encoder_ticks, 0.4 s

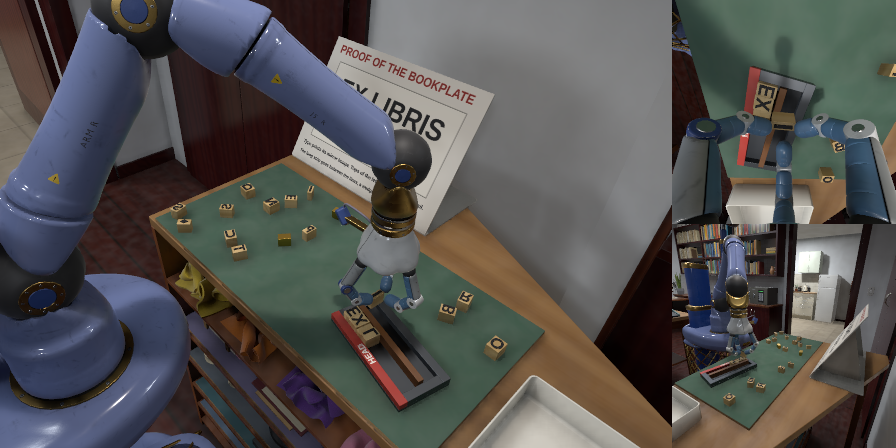R joints 4 28 -30 104 18 53 -18, 461 -206 77, 0 1 -100, 92 -40 0, 23, tips 0 -23 133, 17 12 133, -12 7 129. Torso joints 453. Base. Camera 55 -555 642, 51 59 -62, 77 -64 4
2092,2366,1705,3228,2250,2650,1840,23,0,-23,133,17,12,133,-12,7,129,453,0,0,2048

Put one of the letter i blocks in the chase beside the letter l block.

2144,2370,1675,3267,2268,2621,1853,8,0,-18,130,14,4,130,-12,7,130,453,0,0,2048
